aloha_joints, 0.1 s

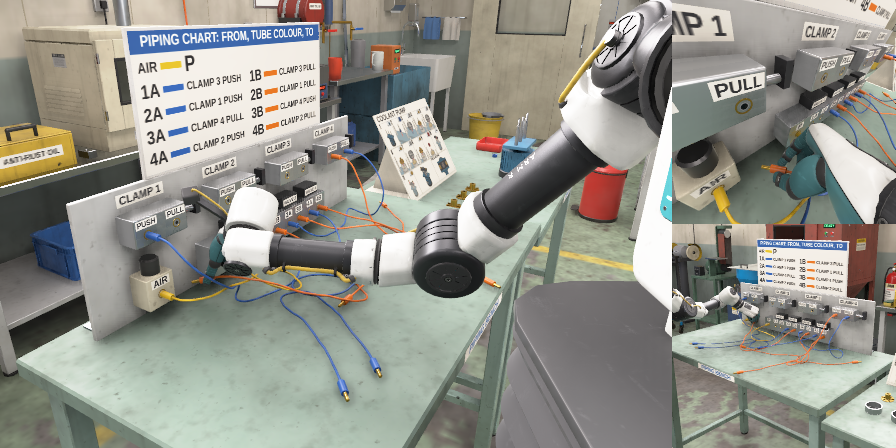R joints 26 23 64 -16 -62 99, 566 -529 65, 48 0 -88, 0 -100 0, 0, tips 14 35 124, 16 57 125, 7 45 63, -10 42 56, -22 42 51. Torso joints 389. Base. Camera 329 335 528, 0 -92 -38, -100 0 1
[0.455, 0.402, 1.113, -0.278, -1.078, 1.728, 0.00, 0.014, 0.035, 0.124, 0.016, 0.057, 0.125, 0.007, 0.045, 0.063, -0.010, 0.042, 0.056, -0.022, 0.042, 0.051, 0.389, 0.000, 0.000, 0.000]

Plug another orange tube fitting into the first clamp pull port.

[0.449, 0.390, 1.182, -0.325, -1.183, 1.801, 0.00, 0.016, 0.049, 0.120, 0.018, 0.044, 0.121, 0.007, 0.045, 0.064, -0.010, 0.042, 0.056, -0.022, 0.042, 0.050, 0.389, 0.000, 0.000, 0.000]
